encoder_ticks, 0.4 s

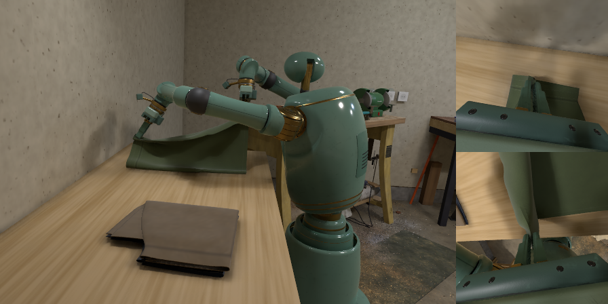R joints 132 -10 -76 88 -93 102 42, 339 170 1017, -13 23 -96, 48 -83 -27, 7. L joints 127 43 -108 78 -141 103 28, 696 399 923, 33 43 -84, 49 -84 -24, 6. Torso joints 154. Base. Camera -293 1326 1231, 50 -83 -27, -85 -53 6
3555,1935,1181,3055,986,3203,2524,7,3495,2542,814,2931,447,3221,2364,6,154,0,0,2048

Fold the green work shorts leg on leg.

3485,2016,1170,3149,972,3152,2544,8,3475,2497,801,2901,434,3226,2374,7,154,0,0,2048
